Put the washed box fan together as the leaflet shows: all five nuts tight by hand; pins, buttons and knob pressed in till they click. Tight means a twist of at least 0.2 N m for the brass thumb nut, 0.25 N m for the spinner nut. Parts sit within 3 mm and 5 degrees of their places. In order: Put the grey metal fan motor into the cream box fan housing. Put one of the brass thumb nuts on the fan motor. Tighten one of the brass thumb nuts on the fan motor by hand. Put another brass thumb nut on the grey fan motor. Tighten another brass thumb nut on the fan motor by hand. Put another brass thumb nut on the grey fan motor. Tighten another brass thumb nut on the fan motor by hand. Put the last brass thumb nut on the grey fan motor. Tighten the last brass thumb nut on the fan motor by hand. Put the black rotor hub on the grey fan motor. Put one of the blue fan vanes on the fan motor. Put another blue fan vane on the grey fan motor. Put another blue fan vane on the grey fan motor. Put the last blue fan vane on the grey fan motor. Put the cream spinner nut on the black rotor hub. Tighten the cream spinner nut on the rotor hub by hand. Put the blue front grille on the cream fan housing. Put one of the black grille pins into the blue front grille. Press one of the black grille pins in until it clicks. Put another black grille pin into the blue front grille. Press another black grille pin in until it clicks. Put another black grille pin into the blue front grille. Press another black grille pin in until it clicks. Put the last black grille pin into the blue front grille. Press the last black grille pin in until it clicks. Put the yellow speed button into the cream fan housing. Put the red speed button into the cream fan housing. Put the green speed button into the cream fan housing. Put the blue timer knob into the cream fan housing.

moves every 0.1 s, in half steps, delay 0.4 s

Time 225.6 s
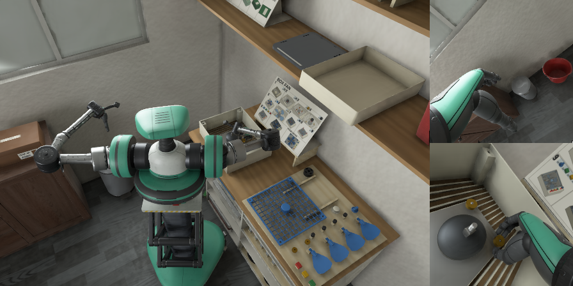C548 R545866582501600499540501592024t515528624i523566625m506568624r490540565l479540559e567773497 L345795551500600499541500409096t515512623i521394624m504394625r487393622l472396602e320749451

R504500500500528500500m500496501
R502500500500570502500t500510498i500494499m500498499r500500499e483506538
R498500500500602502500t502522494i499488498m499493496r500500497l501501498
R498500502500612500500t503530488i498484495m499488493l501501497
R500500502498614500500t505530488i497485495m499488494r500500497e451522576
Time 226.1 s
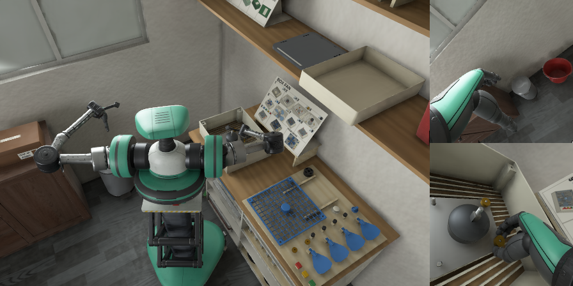C548 R545866582500600500544500590024t515526625i524568625m507564626r490540566l478539559e568773495 L345795552500600499541500409096t515512623i521394624m504394625r487393622l472396602e320749451

R500500502498614500500t506530488i497484494m500488495r500500497l501500498
R502498502498614500500t508529488r500500497l500500498
R502500500496614500500i498485495m500489496r500500497l500500498e435526564
R500500500496614500500t508528489i498487495m499490496r500500497l500500498
R500500500498614500500t508526490i498487496m499491497l500501498
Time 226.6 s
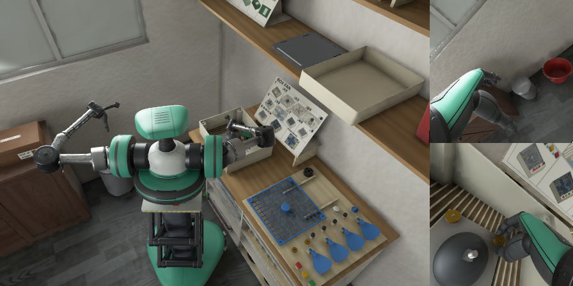C548 R545866583499600501598501520016t512531624i524563625m506562624r490540562l479540556e557778512 L345795551500600499541500409096t515512623i521394624m504394625r487393622l472396602e320749451

R502500500498588500500t504513496i498493498m500495498r500500499l500500499
R502500498t499500500i500499500m501500500r500500501l500500501
R502500500500484500500t500499500i500501500m501501500
R502500500500432500500t500499500m500502500e540478477
R502500500502400498500t500499500i500502500m500502500r500500501
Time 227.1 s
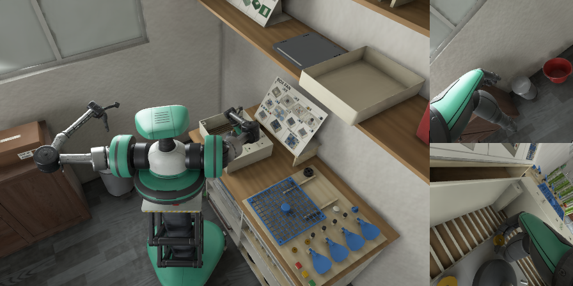C548 R545866583500600500572500430017t512531624i524563625m506561624r490540559l479540553e541785525 L345795552500600499541500409096t515512623i521394624m504394625r487393622l472396602e320749451

R502498500502390498500t500498500i500503500m500502500
R500498500500388500500t501496500i500504500m500506500r500500502l500500502e560466446
R500498500500388500500t502496499i499503500m500505500r500501503l500499504
R500498500502388500500t502498500r500501503
R500500500502388500500r500500503
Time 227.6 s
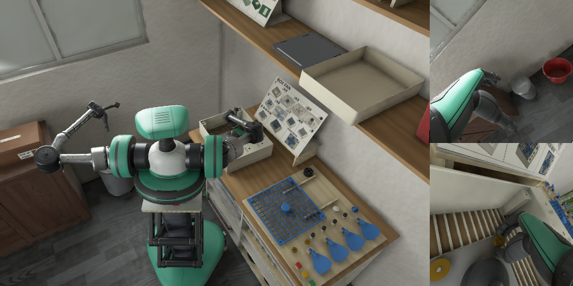C548 R545866583500600500600500493025t512526624i525567625m506565625r491540561l478540554e551780518 L345795552500600499541500409096t515512623i521394624m504394625r487393622l472396602e320749451

R500498502502388500500t501503500i500499500r500500503l501500502
R502498502502390500500t501510498i500495499m500497499r499500500l501500500e536480431
R502496502502414500500t501505500i500495500m500496501r499500501l500500501
R502496502502458502500t500503501r500500501
R502498502502492502500t500496501i500502501m500496501
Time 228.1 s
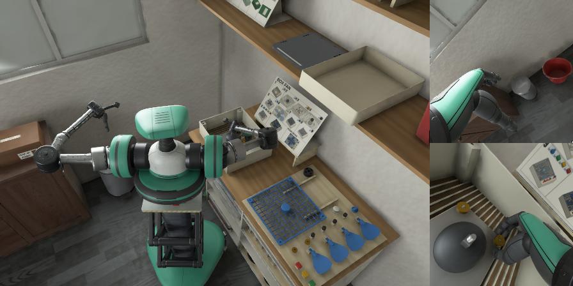C548 R545866582500600499564501577030t514524624i524569625m506569625r491540565l479539559e565774500 L345795551500600499541500409096t515512623i521394624m504394625r487393622l472396602e320749451

R502500502t500499500i500499500
R502500502500528500500t501510498i499495499m500496498r500500499l501500499
R502500500500572502500t501517495i499491497m500493496r500500497l501500497e483508538
R500500500500602502500
R500500502500612500500t502517494i499491497m499492497r500500497l501500497
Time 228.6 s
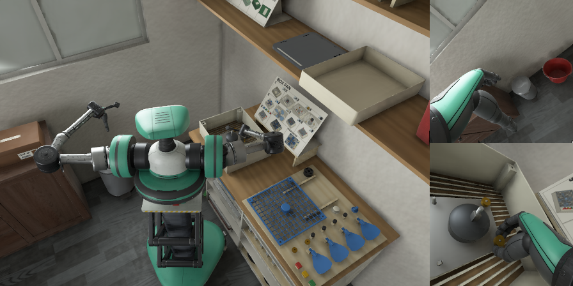C548 R545866582500600500531500595024t515527625i524566626m506565626r490540566l478539560e568772494 L345795552500600499541500409096t515512623i521394624m504394625r487393622l472396602e320749451

R500500500498614500500t503520493i498490497m499491497r500500497e451522576
R500500500498612500500t504523492i498489497m499490496r500500497l501500498
R500500500498612500500t504525491i498488496m500490496r500500497l500500498
R502500500496614500500t505528489i498486495m500489495r500500497l500500498e435526564
R502500500496614500500l500501498
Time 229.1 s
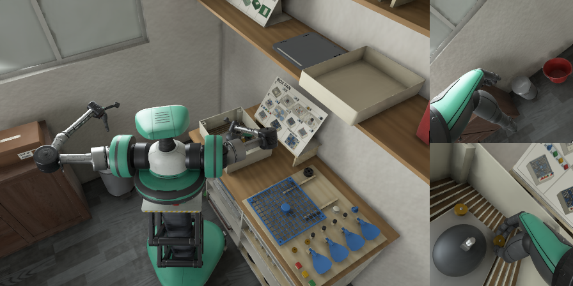C548 R545866583499600501596501530018t514530624i524563625m506562624r490540561l479539555e560776508 L345795552500600499541500409096t515512623i521394624m504394625r487393622l472396602e320749451

R500500498498614500500r499501498
R500500498498588500500t503515496i498494498m500495498r500500499
Rt500499500i499500500m500499500r500500501l500499501
R502500498500482500500t500499500i500501500m500501500
R502500498500430500500t500499500i500501500m500502500r500500501e542476477
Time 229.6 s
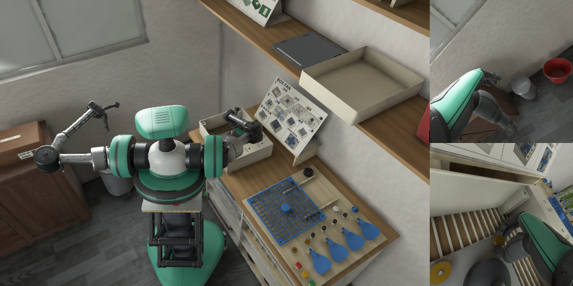C548 R545866583500600501581501441016t514530624i525562625m506562624r490540558l479540553e544784523 L345795552500600499541500409096t515512623i521394624m504394625r487393622l472396602e320749451

R502500500502400500500t500499500i500502500m500503500
R500500500502390500500t500498500i500503500m500503500
R500498500502388498500t499498499i500503500m500503500e560470444
R500498500502388498500
R500496500502388500500t500499500i500502500m500502500r500500503l500500502
